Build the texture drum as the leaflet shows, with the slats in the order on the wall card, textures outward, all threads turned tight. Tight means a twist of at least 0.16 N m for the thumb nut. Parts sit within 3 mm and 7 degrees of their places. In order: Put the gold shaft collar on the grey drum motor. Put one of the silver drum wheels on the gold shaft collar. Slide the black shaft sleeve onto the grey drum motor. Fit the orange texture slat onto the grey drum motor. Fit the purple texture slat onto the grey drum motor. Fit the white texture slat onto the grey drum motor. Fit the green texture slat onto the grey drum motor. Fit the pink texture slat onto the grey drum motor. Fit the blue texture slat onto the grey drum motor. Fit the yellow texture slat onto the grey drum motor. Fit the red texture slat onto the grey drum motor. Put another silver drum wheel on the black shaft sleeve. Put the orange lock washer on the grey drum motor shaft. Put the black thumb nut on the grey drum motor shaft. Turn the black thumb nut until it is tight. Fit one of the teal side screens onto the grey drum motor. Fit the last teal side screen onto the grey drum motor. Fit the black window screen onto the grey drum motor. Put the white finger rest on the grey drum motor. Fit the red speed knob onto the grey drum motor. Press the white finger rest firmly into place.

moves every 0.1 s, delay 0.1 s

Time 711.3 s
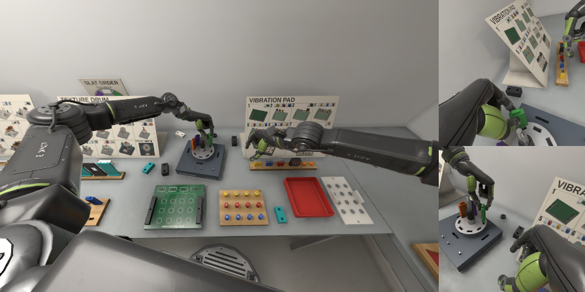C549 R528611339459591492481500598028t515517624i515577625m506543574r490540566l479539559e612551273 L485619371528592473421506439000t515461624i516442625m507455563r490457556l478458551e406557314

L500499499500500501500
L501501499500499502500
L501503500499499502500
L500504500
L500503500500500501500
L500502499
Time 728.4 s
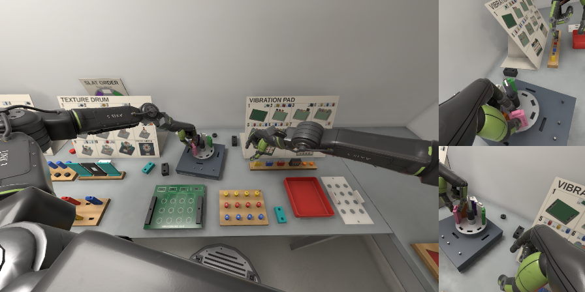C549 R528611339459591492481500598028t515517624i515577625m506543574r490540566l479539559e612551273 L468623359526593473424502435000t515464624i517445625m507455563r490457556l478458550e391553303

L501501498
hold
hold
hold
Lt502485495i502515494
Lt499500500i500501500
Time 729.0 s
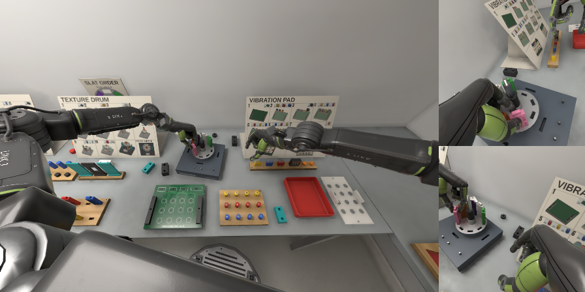C549 R528611340459591492481500598028t515517624i515577625m506543574r490540566l479539559e612551273 L468623359526593473424503435000t516464624i517445625m507455563r490457556l478458550e391553303

Lt500502500i500498500
Lt500504500i500496500
hold
hold
Li499498500m500501504r500502504l501502502
Li499498500r500501504l500502505
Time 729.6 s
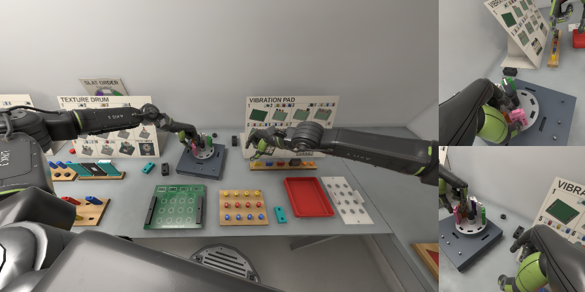C549 R528611339459591492481500598028t515517624i515577625m506543574r490540566l479539559e612551273 L468624359526593473424502435006t516469624i517440625m507455563r490457556l478458550e391553303

Lt499500500i499498500m499501508r500502507l500501504
Lr500500504l500501506
Lm500499504r500500503
Lm500500502r500500502
Lm500500502r500500502l501500502
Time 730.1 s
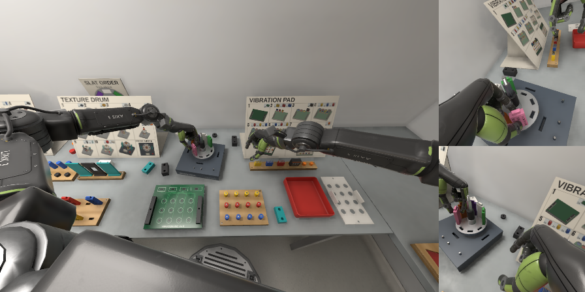C549 R528611339459591492481500598028t515517624i515577625m506543574r490540566l479539559e612551273 L468624359526593473424502435007t515469624i516438625m506456571r490459563l478461558e391553303

Lm500500502
Lm500500502r500501501
Lm500500502r500501501
hold
hold
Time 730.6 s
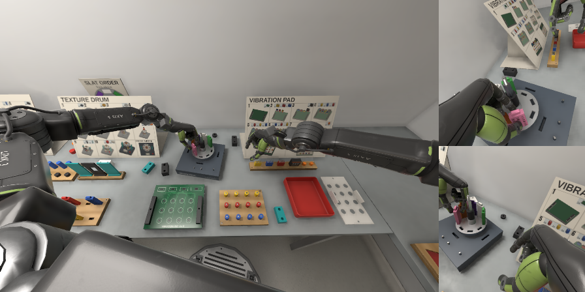C549 R528611339459591492481500598028t515517624i515577625m506543574r490540566l479539559e612551273 L468623359526593473424502435007t515469624i516438625m506457574r490459565l479461560e391553303

L500492499
L499485499
L499481500499501501500
L498481499498502501500
L494485496499504501500
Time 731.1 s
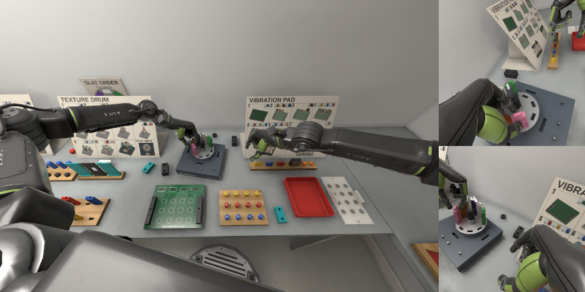C549 R528611339459591492481500598028t515517624i515577625m506543574r490540566l479539559e612551273 L468619359525593472423501436007t515469624i516438625m506457575r490460566l479461560e391551303

L489491493500507501500
L484494489500511500500
L479496486500515500500t500505500i499495500
L475498483500517500500
L474498483500518500500
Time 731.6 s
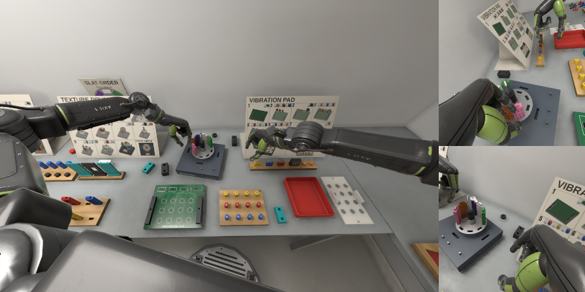C549 R528611339459591492481500598028t515517624i515577625m506543574r490540566l479539559e612551273 L460614354519593468414500450008t515470624i515437625m506457575r490460566l479461560e388551300

L474498483499518500500
L474498482499519500500
L474498481500519500500
L475497481500518501500
L475497481500518501500
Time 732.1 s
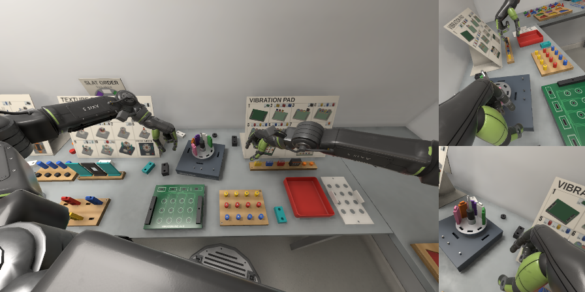C549 R528611339459591492481500598028t515517624i515577625m506543574r490540566l479539559e612551273 L445614345507593463402501482014t515474624i515433625m506457575r490460566l479461560e385552296

L474497481500518500500
L474498481499518500500
L474498481499519501500
L475498482500519501500
L476499483500518500500
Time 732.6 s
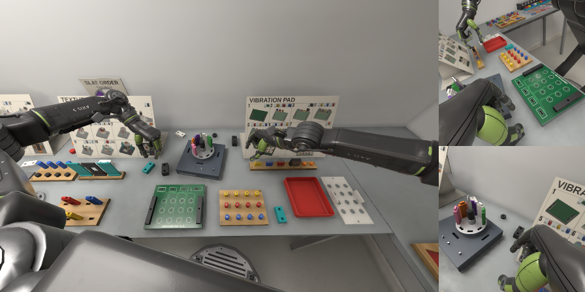C549 R528611339459591492481500598028t515517624i515577625m506543574r490540566l479539559e613551273 L430613335494593463401500517014t515474624i515433625m506457575r490460566l479461560e383552293

L476500483500518500500
L476502482500518501500
L478502483500518501500
L480502484499519501500
L480503484499519501500e498497497
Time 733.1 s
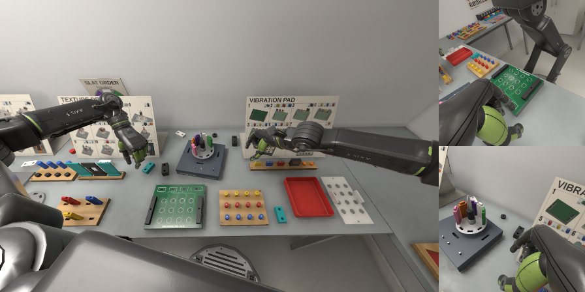C549 R528611340459591492481500598028t515517624i515577625m506543574r490540566l479539559e613551273 L416614326482593468413500549014t515474624i515433625m506457575r490460566l479461560e380552290

L479503484500518500500
L479503484500518500500
L479503484500518500500
L479502484500518500500
L479502484500518501500
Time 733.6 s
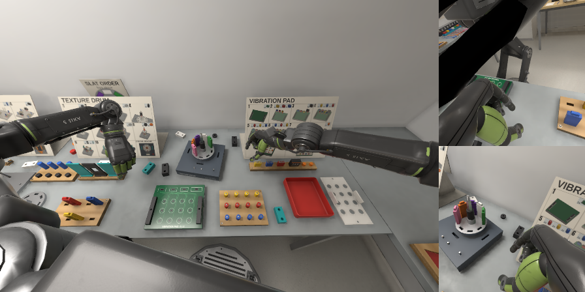C549 R528612339459591492481500598028t515517624i515577625m506543574r490540566l479539559e613551273 L404617318472593476435500576014t515474624i515433625m506457575r490460566l479461560e378553286

L479503483500518501500
L479502483500518500500
L478502484500518500500
L477502484500518501500
L478502484500518501500
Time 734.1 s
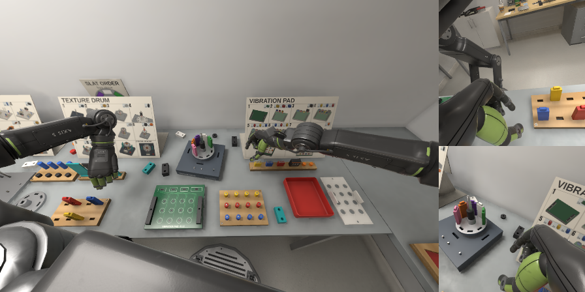C549 R528612340459591492481500598028t515517624i515577625m506543574r490540566l479539559e613551273 L391619310465593487465500594014t515474624i515433625m506457575r490460566l479461560e374553278

L480503484500517500500
L483504487500514500500
L487505490500511500500
L492509492500508500500
L495513495500505501500
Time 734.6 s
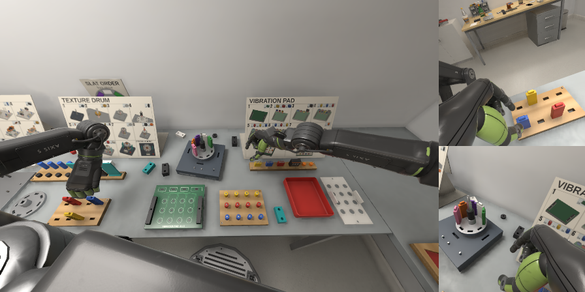C549 R529612340459591492481500598028t515517624i515577625m506543574r490540566l479539559e613551273 L381622304463593498494500600014t515474624i515433625m506457575r490460566l479461560e371553268

L498516497
L500515498
L501509499
hold
hold
